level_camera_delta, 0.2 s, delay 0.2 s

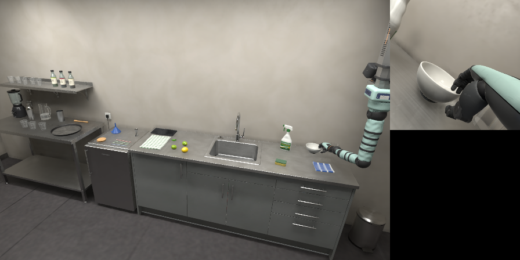R 1254 1115 2100, -1 83 56, -1 -56 83, 35, tips 15 22 124, 23 72 125, 5 72 126, -13 72 122, -34 73 109. Base. Camera 1172, 0 40 92, 100 -1 0

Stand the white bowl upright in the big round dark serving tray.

R471471473499493500499t500500500i500500500m500500500r500500500l500499500
